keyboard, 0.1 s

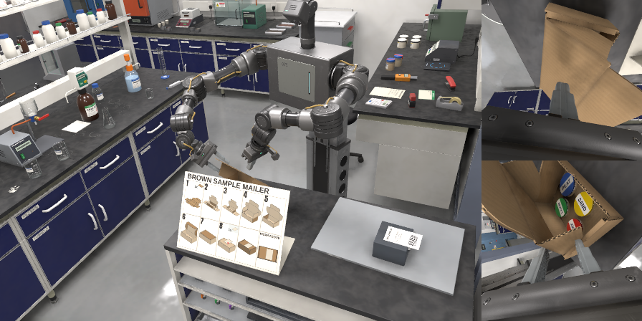R -169 982 1494, 75 64 -18, -66 73 -18, 46. L -47 935 1406, -33 91 24, -71 -7 -70, 0. Base. Camera 1995, -5 54 84, 100 9 0

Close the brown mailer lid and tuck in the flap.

R> x1 L> a8 f2 w4 k2 z3
